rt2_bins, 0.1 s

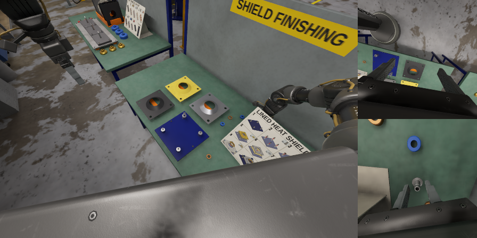R 447 -596 32, 0 0 -100, 64 -77 0, 40. L 578 301 463, 0 0 -100, 86 50 0, 110. Base. Head -10 58. Camera 119 -12 773, 52 -9 -85, -17 -98 0

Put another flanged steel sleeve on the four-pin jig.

0 128 128 126 128 128 128 162 128 128 128 128 128 128 0 128 128 128 128 128
